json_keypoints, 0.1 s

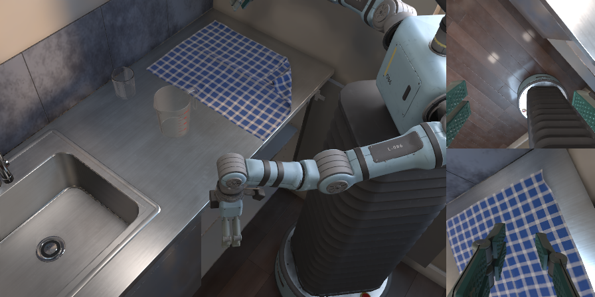R 386 -687 1099, 43 -17 -89, -86 -37 -35, 38. L 552 212 1054, 0 0 -100, 0 -100 0, 120. Camera 675 782 2090, -11 -61 -78, -99 13 4
{"right": {"points": [334.4, -665.9, 1205.4, 411.2, -676.1, 1109.3, 361.1, -697.3, 1089.0]}, "left": {"points": [552.1, 211.8, 1173.7, 551.9, 141.9, 1053.6, 552.1, 281.9, 1053.8]}}

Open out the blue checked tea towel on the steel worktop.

{"right": {"points": [332.4, -644.3, 1197.8, 400.9, -651.9, 1095.5, 347.4, -664.8, 1077.0]}, "left": {"points": [552.2, 211.8, 1173.9, 552.1, 141.8, 1053.9, 552.3, 281.8, 1053.9]}}
